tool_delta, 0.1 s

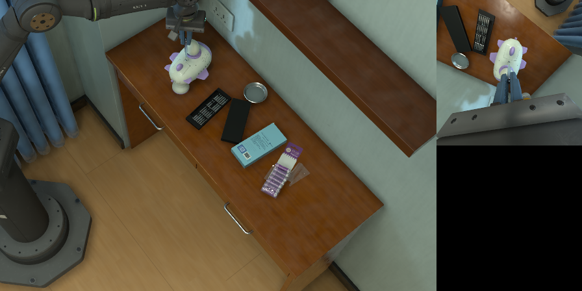R -35 1472 1093, 0 100 0, -100 0 10, 7. Camera 1701, 4 89 45, 100 -4 0

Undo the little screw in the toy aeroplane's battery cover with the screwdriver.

R500500503500500500493
